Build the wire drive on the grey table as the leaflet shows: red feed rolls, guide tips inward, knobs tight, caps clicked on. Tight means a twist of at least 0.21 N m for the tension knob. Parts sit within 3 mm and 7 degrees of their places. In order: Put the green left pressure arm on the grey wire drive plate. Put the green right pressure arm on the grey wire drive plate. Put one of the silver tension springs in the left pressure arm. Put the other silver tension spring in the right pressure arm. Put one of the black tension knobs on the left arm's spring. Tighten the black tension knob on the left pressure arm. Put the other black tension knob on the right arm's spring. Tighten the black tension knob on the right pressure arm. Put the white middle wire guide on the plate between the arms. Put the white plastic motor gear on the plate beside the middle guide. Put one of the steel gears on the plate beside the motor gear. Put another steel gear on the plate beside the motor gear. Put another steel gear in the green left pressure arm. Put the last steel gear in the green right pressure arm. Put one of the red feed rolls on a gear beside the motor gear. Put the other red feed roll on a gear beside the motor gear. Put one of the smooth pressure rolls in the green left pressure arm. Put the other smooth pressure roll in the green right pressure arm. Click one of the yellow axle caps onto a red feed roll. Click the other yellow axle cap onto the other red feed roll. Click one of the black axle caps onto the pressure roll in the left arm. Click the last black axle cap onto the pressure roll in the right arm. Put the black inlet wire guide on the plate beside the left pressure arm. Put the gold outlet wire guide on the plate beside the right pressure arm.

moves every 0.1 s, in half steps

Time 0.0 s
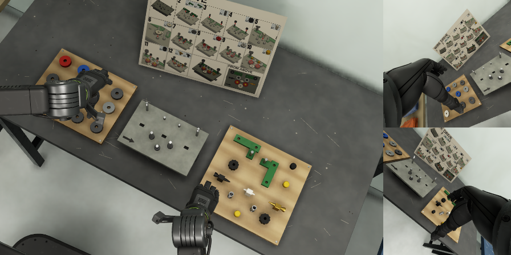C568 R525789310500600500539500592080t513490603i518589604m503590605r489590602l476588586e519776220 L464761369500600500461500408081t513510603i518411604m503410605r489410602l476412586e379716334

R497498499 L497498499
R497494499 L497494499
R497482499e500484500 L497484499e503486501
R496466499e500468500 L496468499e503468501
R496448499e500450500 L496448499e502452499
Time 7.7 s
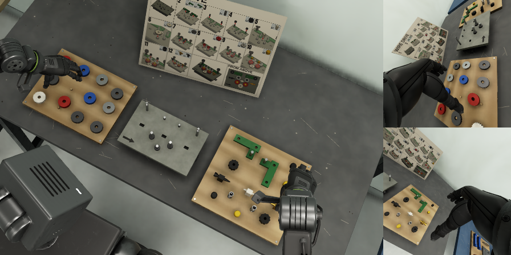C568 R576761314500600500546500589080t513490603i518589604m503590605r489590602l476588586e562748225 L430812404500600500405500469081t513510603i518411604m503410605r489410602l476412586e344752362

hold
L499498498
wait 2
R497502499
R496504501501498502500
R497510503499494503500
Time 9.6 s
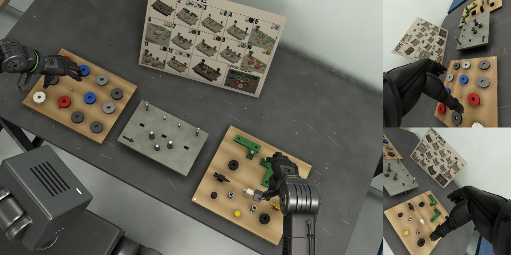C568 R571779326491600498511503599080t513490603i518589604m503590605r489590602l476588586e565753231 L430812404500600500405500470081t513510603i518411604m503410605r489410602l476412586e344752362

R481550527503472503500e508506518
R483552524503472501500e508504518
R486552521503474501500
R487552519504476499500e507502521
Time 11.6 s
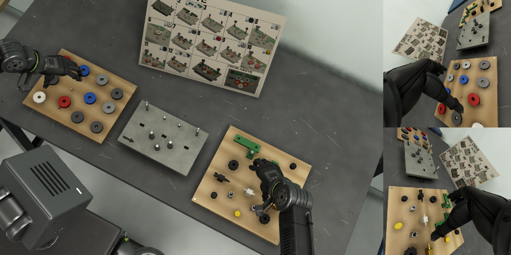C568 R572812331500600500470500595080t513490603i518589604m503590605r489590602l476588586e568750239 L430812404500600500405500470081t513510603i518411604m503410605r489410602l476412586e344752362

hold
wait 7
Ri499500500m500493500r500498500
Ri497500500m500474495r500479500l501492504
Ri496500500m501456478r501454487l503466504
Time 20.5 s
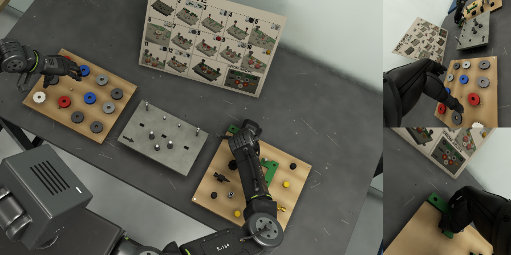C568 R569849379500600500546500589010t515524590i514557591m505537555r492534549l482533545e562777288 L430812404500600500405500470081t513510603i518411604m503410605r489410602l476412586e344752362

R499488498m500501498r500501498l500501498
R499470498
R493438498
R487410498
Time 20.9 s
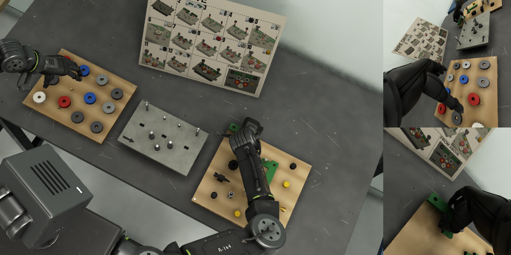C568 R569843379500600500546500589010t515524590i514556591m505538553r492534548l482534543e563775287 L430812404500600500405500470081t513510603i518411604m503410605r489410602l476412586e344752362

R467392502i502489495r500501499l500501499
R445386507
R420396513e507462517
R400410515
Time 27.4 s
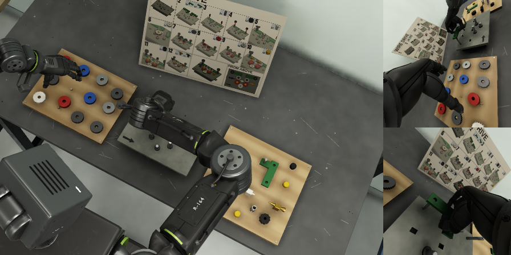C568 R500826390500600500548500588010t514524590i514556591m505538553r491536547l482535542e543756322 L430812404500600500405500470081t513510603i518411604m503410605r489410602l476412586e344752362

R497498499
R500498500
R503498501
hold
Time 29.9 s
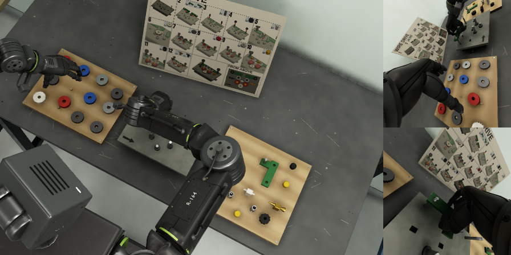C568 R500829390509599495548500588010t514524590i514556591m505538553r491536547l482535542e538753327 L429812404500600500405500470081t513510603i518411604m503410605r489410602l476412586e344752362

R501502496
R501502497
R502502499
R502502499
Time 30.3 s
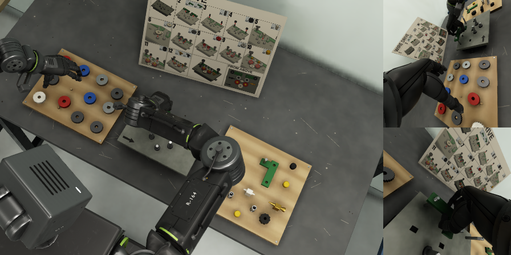C568 R500829390509599495548500588010t514524590i514556591m505538553r491536547l482535542e538754327 L429812404500600500405500470081t513510603i518411604m503410605r489410602l476412586e344752362

R500504500
R499504498
R499506498
R501506496
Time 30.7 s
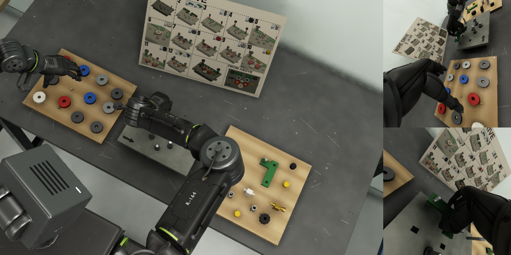C568 R500830390509599495548500588010t514524590i514556591m505538553r491536547l482535542e538754327 L429812404500600500405500470081t513510603i518411604m503410605r489410602l476412586e344752362

R501510496
R501510496
R501512497
R499512498
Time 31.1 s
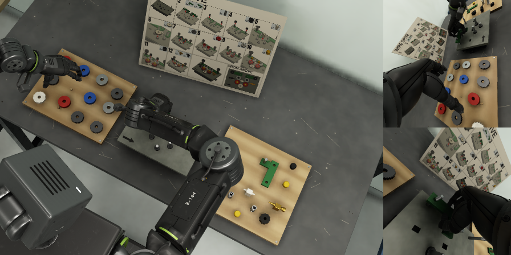C568 R500832390508600495548500588010t514524590i514556591m505538553r491536547l482535542e538756327 L430812404500600500405500470081t513510603i518411604m503410605r489410602l476412586e344752362

R499514498503500501500
R501514497503500503500
R501512497504500505500
R501510497502500506500
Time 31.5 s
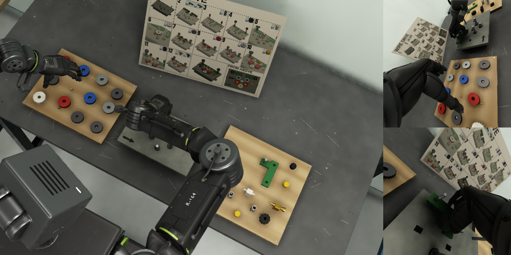C568 R500834390507600496548500588010t514524590i514556591m505538553r491536547l482535542e538758326 L430812404500600500405500470081t513510603i518411604m503410605r489410602l476412586e344752362

hold
hold
hold
hold
R501502497503500503500
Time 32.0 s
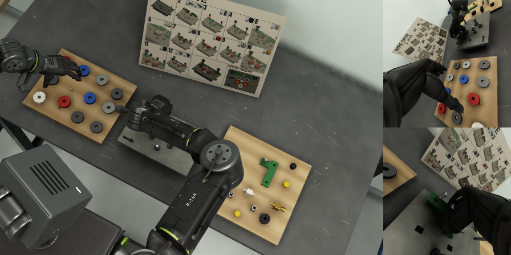C568 R500835390505600496548501588010t514524590i514556591m505538553r491536547l482535542e538758326 L429812404500600500405500470081t513510603i518411604m503410605r489410602l476412586e344752362

R501506496504498505500
R501508497
R501508497
R501506497501500502500
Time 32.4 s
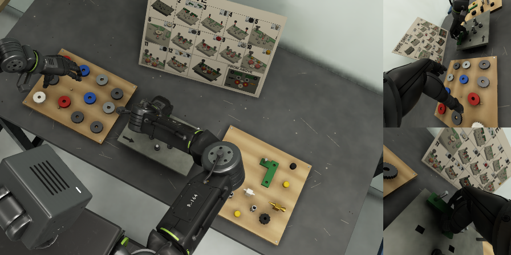C568 R500836390503600498547500588010t514524590i514556591m505538553r491536547l482535542e539759325 L430812404500600500405500470081t513510603i518411604m503410605r489410602l476412586e344752362

R499504496
hold
R498500494
R499500496
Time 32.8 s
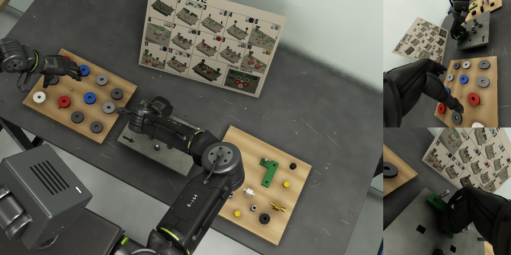C568 R500837390503600498548501588010t514524590i514556591m505538553r491536547l482535542e539760325 L430812404500600500405500470081t513510603i518411604m503410605r489410602l476412586e344752362

hold
R502502499
hold
R502504499
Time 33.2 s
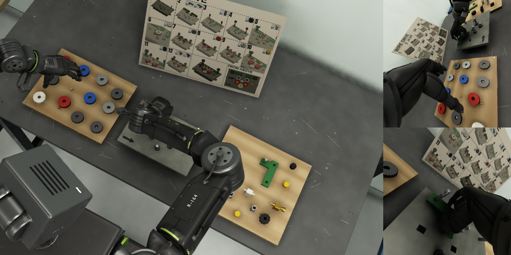C568 R500838390503600498548501588010t514524590i514556591m505538553r491536547l482535542e539760325 L429812404500600500405500470081t513510603i518411604m503410605r489410602l476412586e344752362

R501508497503500501500
R499510498
R501512496503500503500
R501512496501500504500
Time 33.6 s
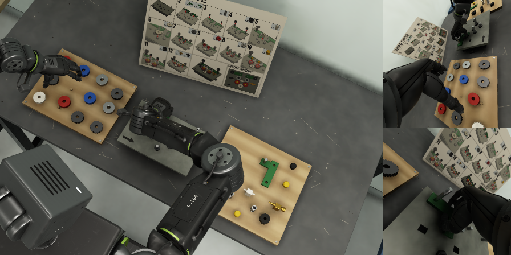C568 R500840390502600499548500588010t514524590i514556591m505538553r491536547l482535542e539761325 L430812404500600500405500470081t513510603i518411604m503410605r489410602l476412586e344752362

R501510496501500504500
hold
R501498497500500500500
hold
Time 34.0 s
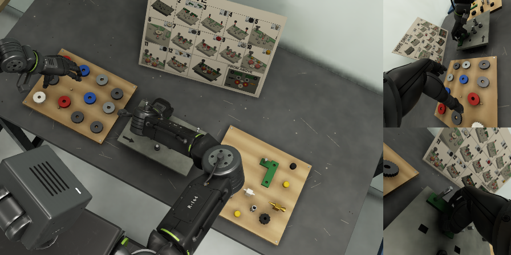C568 R500840390501600499547500588010t514524590i514556591m505538553r491536547l482535542e540762324 L429812404500600500405500470081t513510603i518411604m503410605r489410602l476412586e344752362

hold
hold
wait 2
R499498498499500498500t501507497i501492497
Rt500502499i500498499
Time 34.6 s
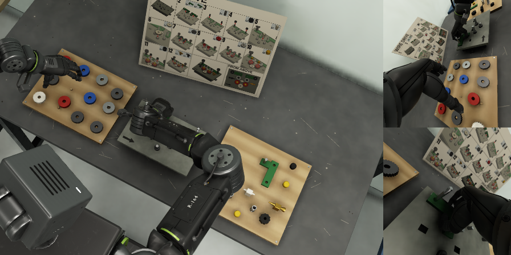C568 R500840390501600499547500588010t514524590i514556591m505538553r491536547l482535542e540762324 L430812404500600500405500470081t513510603i518411604m503410605r489410602l476412586e344752362

Rt500499500i500501500
Rt500498500i500502500
Rt500498500i500502500
Rt500497500i500502500
Rt500497500i500503500
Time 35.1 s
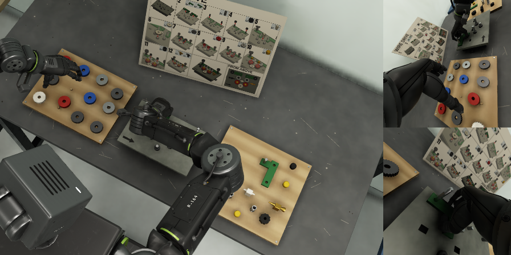C568 R500840391502600499547500588014t514521590i514558591m505538553r491536547l482535542e539762325 L429812404500600500405500470081t513510603i518411604m503410605r489410602l476412586e344752362

Rt500497500m500499504r500500501l500499501
hold
Rr500500501
R501496497r500500501l500500501
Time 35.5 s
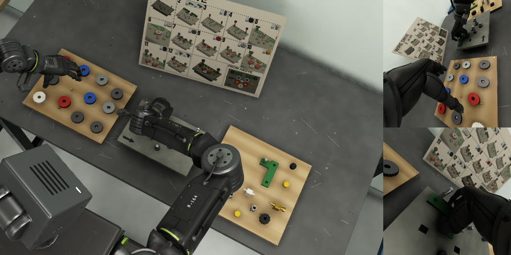C568 R500840390502600499547500588018t514518590i514561591m505537557r491536548l481534543e539762325 L429812404500600500405500470081t513510603i518411604m503410605r489410602l476412586e344752362

R501478497r500500501
R501456497t499498500i499501500m500500502r500500501l501499503
R505424494t500498500m500500503r500497503l501500503
R518404490m500500504r500499503l500500503e531438486
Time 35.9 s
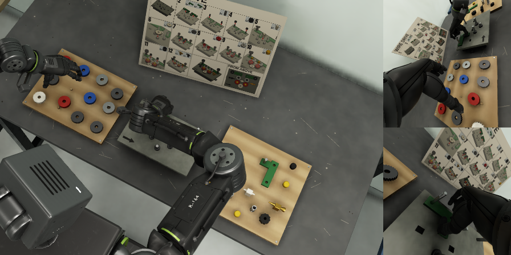C568 R500834390502600499547500588020t513517590i514562591m505537558r491535550l482534546e541759324 L430812404500600500405500470081t513510603i518411604m503410605r489410602l476412586e344752362

R552410477i500501500m500500503l500500502e554438464
R585430465m500500502r500500502e572442442
R613456452498498501500l500500501
R626476448m500500501r500500502l500500501
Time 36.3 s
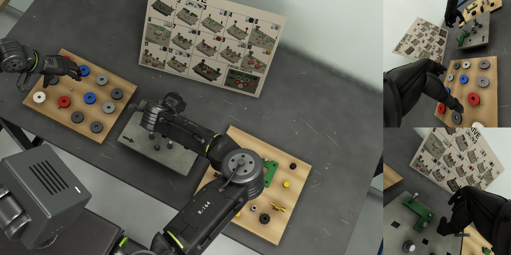C568 R511821386502600499547500588021t514516590i514563591m505537562r491534553l481534548e551749316 L429812404500600500405500470081t513510603i518411604m503410605r489410602l476412586e344752362

R629488444r500500502e577480404
R629496444l501500501e568486403
R629500444500498500500r500500501e557486402
R630502446r500500501
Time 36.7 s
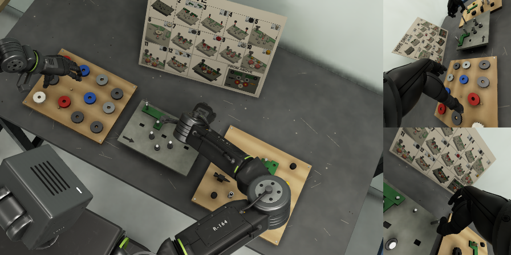C568 R532820378501600499546500589021t514516590i514563591m505537562r491534554l482534549e563747300 L430812404500600500405500470081t513510603i518411604m503410605r489410602l476412586e344752361

R630504446l500499501
R629508444
R629512444e525498412
R629516444500500500500e521498420
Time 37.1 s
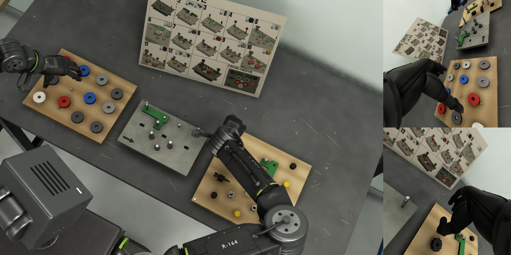C568 R554821369501600499546500589021t514516590i514563591m505537562r491534555l482533550e570746284 L430812404500600500405500470081t513510603i518411604m503410605r489410602l476412586e344752362

R626522448e514500433
R622528449500498500500e511506442
R611536452e507510456
R600542458e504514472
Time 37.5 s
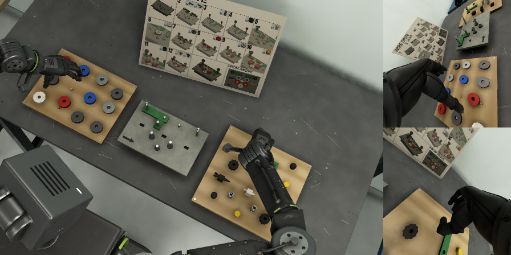C568 R572825362501600499545501589021t514516590i514563591m505537562r491534555l482533550e572747273 L430812404500600500405500470081t513510603i518411604m503410605r489410602l476412586e344752362

R581548466e502524485
R564552471e500534494
R542554480502498499500
R525550486
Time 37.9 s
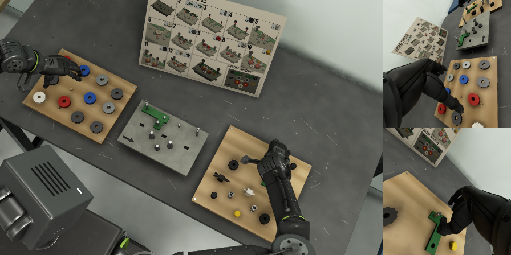C568 R585833356501600499544501590021t514516590i514563591m505537562r491534555l482533550e572751271 L430812404500600500405500470081t513510603i518411604m503410605r489410602l476412586e344752362

R512540492
R505530496
R501520497
R499512498
